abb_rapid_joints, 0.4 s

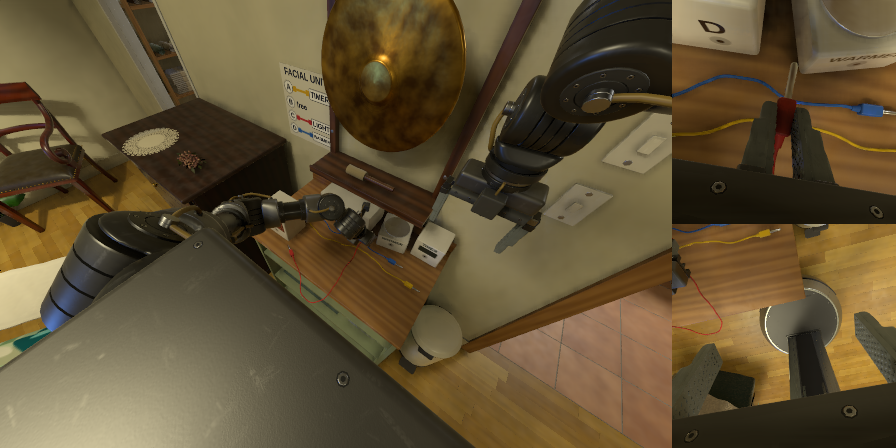R joints 119 0 -99 97 -77 28 -172, 457 9 467, 0 0 -100, 0 -100 0, 110. L joints 35 38 -53 95 -48 -53 97, 565 259 99, 50 -4 -86, -9 -100 0, 14. Torso joints 888. Base. Camera 110 47 798, 49 38 -78, 61 -79 0
T_ROB_R: MoveAbsJ [119.3,-0.3,-98.9,97.0,-77.2,28.0,-171.8], vmax, fine, tool0;
T_ROB_R: g_MoveTo 110.0;
T_ROB_L: MoveAbsJ [34.8,37.8,-53.4,94.9,-48.3,-52.9,97.2], vmax, fine, tool0;
T_ROB_L: g_MoveTo 13.9;
Set_torso [888.1];
Set_base [0.0,0.0,0.0];

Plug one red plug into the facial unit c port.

T_ROB_R: MoveAbsJ [119.3,-0.3,-98.9,97.0,-77.2,27.9,-171.8], vmax, fine, tool0;
T_ROB_L: MoveAbsJ [32.8,41.6,-53.6,91.6,-41.8,-48.1,92.2], vmax, fine, tool0;
T_ROB_L: g_MoveTo 0.5;
Set_base [-0.1,0.0,0.0];
